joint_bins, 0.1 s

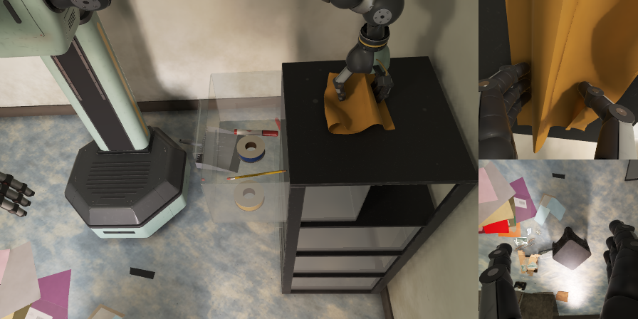R joints 121 -8 -116 70 -71 39 78, 554 78 938, 0 0 -100, 0 100 0, 126, tips 0 -75 145, 23 74 147, 0 74 147, -23 74 147. L joints -27 121 -57 52 -5 66 -161, 252 872 900, 0 -1 -100, 14 -99 1, 65, tips 0 37 146, 23 -45 148, 0 -46 148, -23 -46 148. Torso joints 608. Camera 897 646 1560, -57 -7 -82, -2 100 -8

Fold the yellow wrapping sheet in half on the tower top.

128 128 128 128 128 128 128 255 128 128 128 128 128 128 128 128 128 128 128 128 127 127 128 126 128 129 128 111 128 127 127 128 131 128 128 131 128 128 131 128 128
